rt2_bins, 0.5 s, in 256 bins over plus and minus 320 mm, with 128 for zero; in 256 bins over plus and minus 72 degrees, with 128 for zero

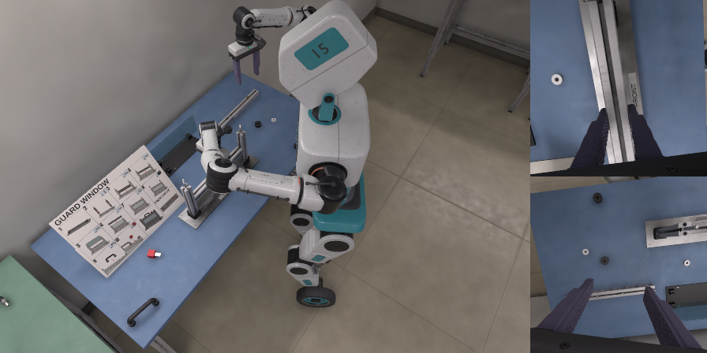R 362 -360 1102, 0 0 -100, 71 70 0, 79. L 457 -33 873, 0 0 -100, -86 51 0, 29. Base. Camera 166 831 2116, 6 -57 -82, -100 -9 -1

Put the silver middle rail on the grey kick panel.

0 128 128 128 128 128 128 97 128 128 120 128 128 128 255 128 128 128
